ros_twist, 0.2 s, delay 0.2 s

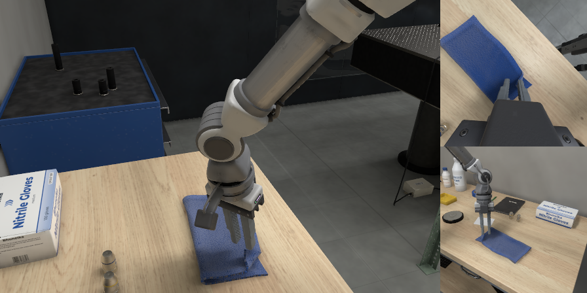R 481 152 53, -3 -26 -97, -99 10 0, 18. Camera 277 622 518, 41 -77 -48, -89 -46 0

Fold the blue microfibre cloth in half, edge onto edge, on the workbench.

twist: {linear: {x: 0.002, y: -0.001, z: 0.000}, angular: {x: 0.00, y: 0.00, z: 0.00}}
gripper: {position: 0.018}
